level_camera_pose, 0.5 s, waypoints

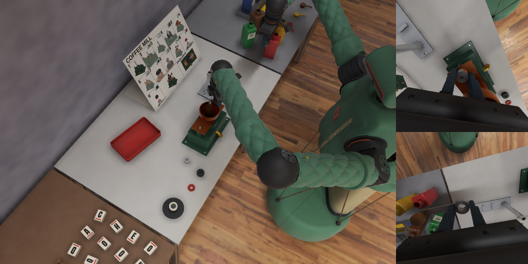R 358 1143 1160, 0 100 0, -51 0 -86, 34. L 136 1241 884, 0 100 0, 25 0 -97, 27. Camera 1384, 4 86 51, 100 -4 0
R590786540500600500449500414034 L534810471500600500525500403027

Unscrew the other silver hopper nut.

R589786540500600500449500414000 L534809471500600500532500405000
